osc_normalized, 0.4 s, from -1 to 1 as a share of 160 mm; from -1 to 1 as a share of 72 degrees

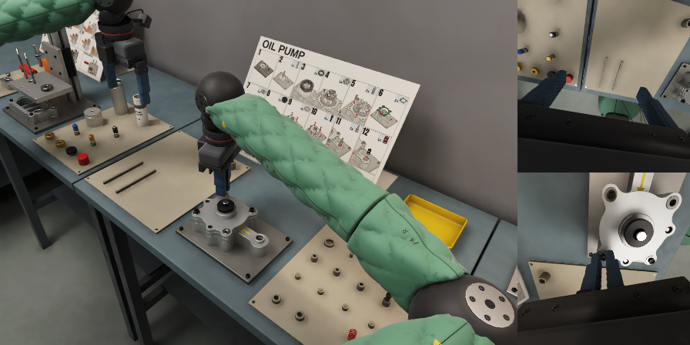R 703 76 855, -1 0 -100, -94 -33 1, 9. L 699 361 982, -1 0 -100, 0 -100 0, 110. Base. Camera 251 -380 1388, 62 50 -61, 64 -77 3

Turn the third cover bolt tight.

[-0.003, 0.002, -0.002, 0.000, 0.000, 0.000, 0.71, -0.002, 0.000, 0.002, 0.000, 0.000, 0.000, -1.00, 0.000, 0.000, 0.000]
